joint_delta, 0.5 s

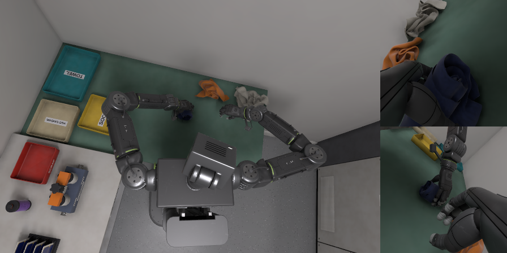R joints 76 81 -92 124 108 -37 -41, 408 -214 133, 7 16 -98, 38 91 18, 22, tips 13 22 105, 18 57 105, 4 57 105, -10 57 102, -23 59 92. L joints 90 24 -125 96 83 -18 3, 476 -5 11, 0 0 -100, -30 95 -1, 81, tips 13 10 103, 18 -89 104, 3 -89 105, -10 -90 102, -24 -87 86. Torso joints 715. Base. Camera 6 103 1213, 30 -11 -95, -2 -99 11

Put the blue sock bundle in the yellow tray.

R500500500500500500500501t500500500i500500500m500500500r500500500l500500500 L501501500501501499499459t500472501i500523501m500522500r500521500l501516505 B500500500
